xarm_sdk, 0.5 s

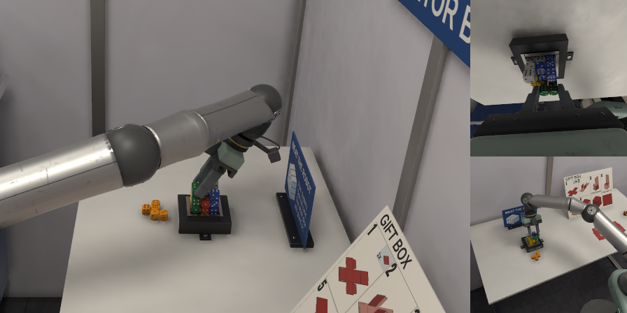R 547 -347 93, -16 47 -87, -94 -34 -1, 37. Base. Camera -645 -651 843, 86 17 -48, 24 -97 9
arm.set_servo_cartesian([547.1, -347.1, 93.2, -179.6, 29.8, -69.7])
arm.set_gripper_position(283)
base.move(0.0, 0.0, 0.0)

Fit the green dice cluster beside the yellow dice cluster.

arm.set_servo_cartesian([548.3, -347.7, 86.7, -179.5, 29.8, -69.7])
arm.set_gripper_position(229)
base.move(-0.2, -0.1, 0.0)
